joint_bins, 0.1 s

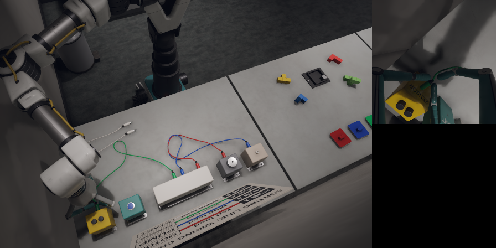R joints 80 71 -80 91 83 -80 -89, 600 -533 14, 10 0 -99, -32 95 -3, 17, tips 0 -15 168, 13 8 167, -13 8 168. Torso joints 280. Base. Camera 815 -343 910, -36 23 -90, 45 89 5

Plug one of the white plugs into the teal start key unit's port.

129 129 128 129 128 127 128 25 128 127 128 129 128 128 127 128 128 128 128 128 128
